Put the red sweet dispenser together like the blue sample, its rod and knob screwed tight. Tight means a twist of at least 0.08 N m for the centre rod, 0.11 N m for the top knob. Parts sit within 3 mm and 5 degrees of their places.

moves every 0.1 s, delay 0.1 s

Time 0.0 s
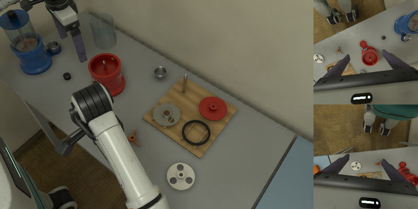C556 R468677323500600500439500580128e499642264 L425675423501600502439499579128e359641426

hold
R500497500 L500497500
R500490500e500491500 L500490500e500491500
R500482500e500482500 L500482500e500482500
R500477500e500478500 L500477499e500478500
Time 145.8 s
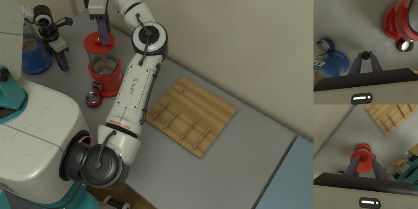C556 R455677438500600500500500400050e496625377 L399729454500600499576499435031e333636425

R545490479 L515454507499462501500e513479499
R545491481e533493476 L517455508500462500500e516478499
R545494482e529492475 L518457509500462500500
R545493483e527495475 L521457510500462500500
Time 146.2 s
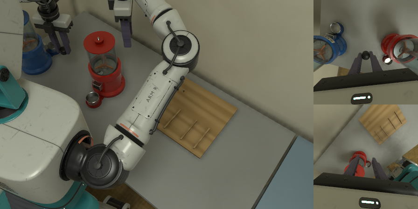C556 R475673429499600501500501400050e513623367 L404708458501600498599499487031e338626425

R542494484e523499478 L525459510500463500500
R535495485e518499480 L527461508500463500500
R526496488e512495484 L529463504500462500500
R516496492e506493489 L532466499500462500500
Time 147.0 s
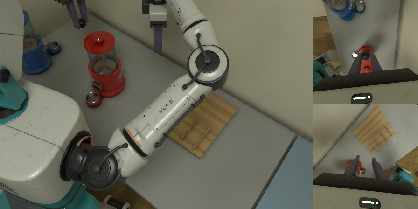C556 R498669420500600500500500400050e525619353 L429676458502600500551499586031e364610420

L529498470500475500500
R500500500 L521505476500486500500
L513510484500494500500
L506511493
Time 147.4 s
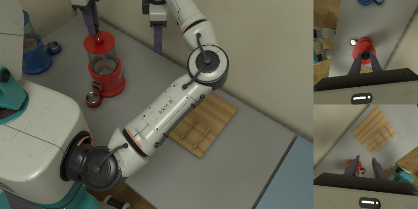C556 R498669420500600500500500400050e525619353 L441675445501600501516499599031e373606416

L501508498499499499500
L500504500
L500501500
hold
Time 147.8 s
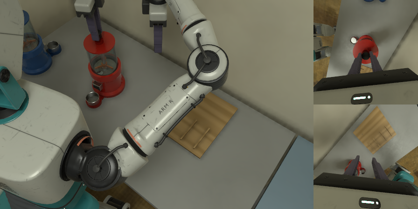C556 R498669420500600500500500400050e525619353 L443678443502600500514499599031e374607416

hold
hold
L501500500500500501500
L501501500
L500503500
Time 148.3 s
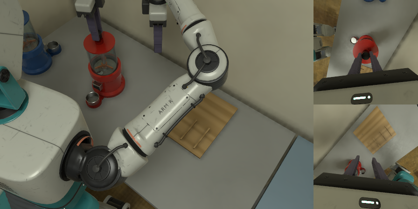C556 R498669420500600500500500400050e525619353 L443678443501600500514499599031e374607416

L500504501
L500505501
L501505500
L500504499
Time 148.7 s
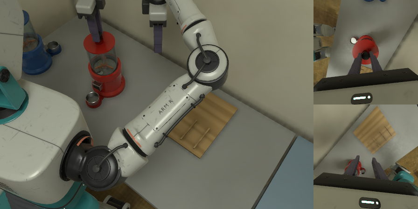C556 R498669420500600500500500400050e525619353 L443680443501600500514500599031e375608417

L500500500
hold
hold
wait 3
L501500500500504500505
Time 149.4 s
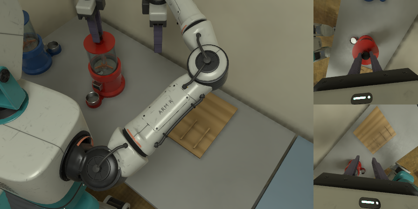C556 R498669420500600500500500400050e525619353 L443680443501600500514499599031e374608417

L501500499500522500500
L500500499500542500500
L500500499500551500500
L500500499500552500500
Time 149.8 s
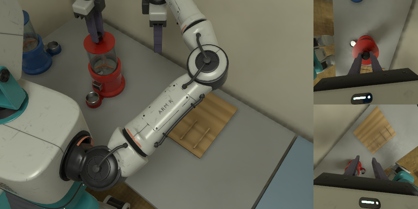C556 R498669420500600500500500400050e525619353 L443680444501600500545499589031e374610418

L500501499500552500500
L500501499499552500500
L500501499499552500500
L501501499500552500500
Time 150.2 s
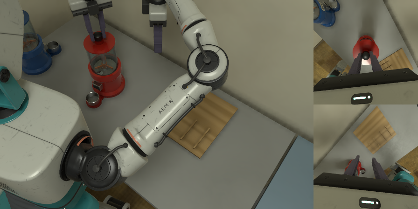C556 R498669420500600500500500400050e525619353 L444680444501600499595499530031e373614421

L501501499500552500500
L500501499499552501500e501506502
L501501499499552501500e501505502
L501501499500553500500e500506503
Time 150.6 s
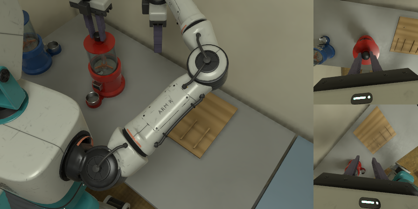C556 R498669420500600500500500400050e525619353 L445680444500600499588500453031e373617422

L501501499500553500500
L500501499500552501500
L500500499500552501500
L500500499499552501500
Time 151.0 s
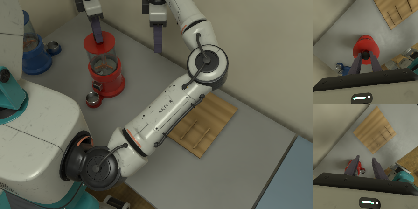C556 R498669420500600500500500400050e525619353 L446680443498600499527500404031e372620423

L500500499499552500500
L500500499500552500500
L500501499500552500500
L500501499499552501500
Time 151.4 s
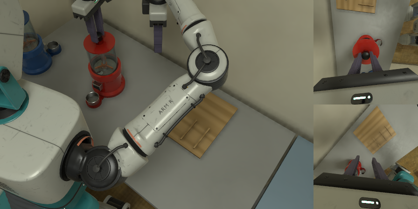C556 R498669420500600500500500400050e525619353 L445680442498600501450500413031e372623425

L500501499499552501500e501503501
L500501499499552501500e500502501
L500501499499552501500e501504501
L500500499499552501500
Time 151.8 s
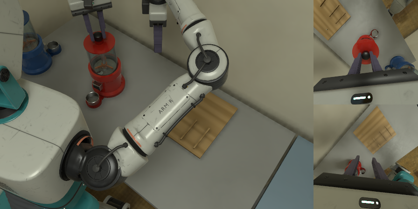C556 R498669420500600500500500400050e525619353 L445680442499600502403499475031e372625426

L500500499500552501500
L500500499500552501500
L500501499500553501500
L500501499500549501500
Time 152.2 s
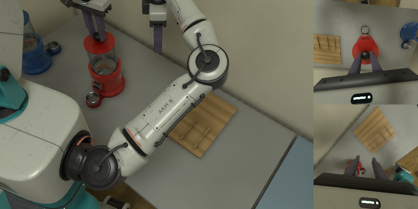C556 R498669420500600500500500400050e525619353 L444680442500600502414499551031e372627426

L500501499500530501500
L500501499500510501500
hold
hold
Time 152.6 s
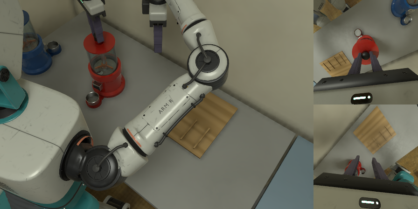C556 R498669420500600500500500400050e525619353 L443680442501600502447499585031e372629427

L500501499500500501514
L500501499500500501511
hold
hold
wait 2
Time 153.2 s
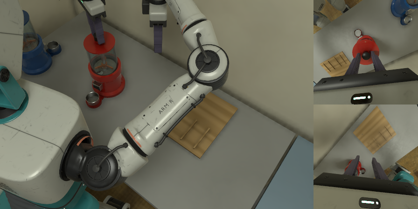C556 R498669420500600500500500400050e525619353 L443681442500600502448499585042e373629427

L500499501500487500500
L500499501500466500500
L500500500501452500500
L500501500501448500500e498493498
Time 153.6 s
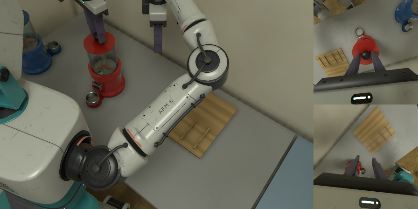C556 R498669420500600500500500400050e525619353 L443680442500600502428499570042e373628426

L500500500500447499500
L500499501500447499500
L500500501500448500500
L500500500500448500500
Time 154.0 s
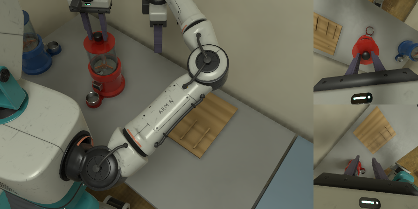C556 R498669420500600500500500400050e525619353 L444681442499600502400499497042e372626426

L500500499500447500500
L500500500500447500500
L500500500501447499500e499492497
L500500499501448499500e498491497
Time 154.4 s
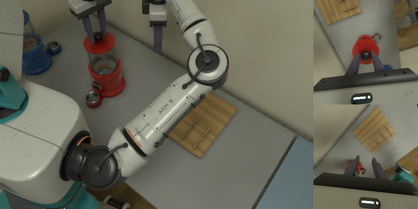C556 R498669420500600500500500400050e525619353 L445681442497600500433499426042e373624425

L499500499500448500500
L500500500500447500500
L500500500500447500500
L500500500500448500500
